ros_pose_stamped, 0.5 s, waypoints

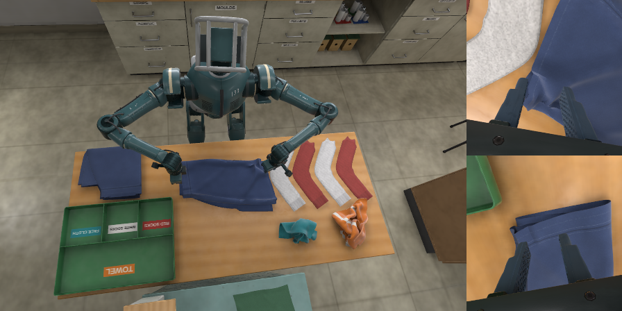R 414 -227 132, 0 0 -100, -100 0 0, 36. L 412 225 120, 0 0 -100, 34 -94 0, 40. Base. Camera 806 -107 1323, -37 12 -92, 12 99 8
right_pose: {position: {x: 0.4144, y: -0.2271, z: 0.1324}, orientation: {x: 0.707, y: -0.707, z: -0.002, w: 0.000}}
right_gripper: {position: 0.0360}
left_pose: {position: {x: 0.4116, y: 0.2253, z: 0.1198}, orientation: {x: 0.985, y: 0.172, z: 0.000, w: 0.002}}
left_gripper: {position: 0.0399}
base: {forward: 0.0000, left: 0.0000, turn_left: 0.000}

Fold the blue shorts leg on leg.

right_pose: {position: {x: 0.4143, y: -0.2270, z: 0.1321}, orientation: {x: 0.707, y: -0.707, z: -0.002, w: 0.000}}
left_pose: {position: {x: 0.4641, y: 0.2331, z: 0.1051}, orientation: {x: 0.903, y: 0.430, z: 0.002, w: 0.002}}
left_gripper: {position: 0.0319}
base: {forward: 0.0001, left: 0.0000, turn_left: 0.000}
